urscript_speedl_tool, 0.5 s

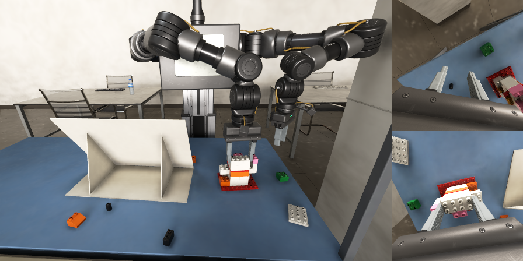R 140 325 536, 0 100 0, -100 0 -5, 62. L 328 323 660, 0 100 0, -69 0 -72, 46. Base. Camera 436, -1 38 92, 100 2 0

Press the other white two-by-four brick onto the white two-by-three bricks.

speedl(in_tool([0.000, 0.000, 0.001, 0.00, 0.00, 0.00]), a=5) # right
rq_move(76) # right
speedl(in_tool([0.000, 0.000, 0.000, 0.00, 0.00, 0.00]), a=5) # left
rq_move(148) # left
set_base([0.000, 0.000, 0.000])
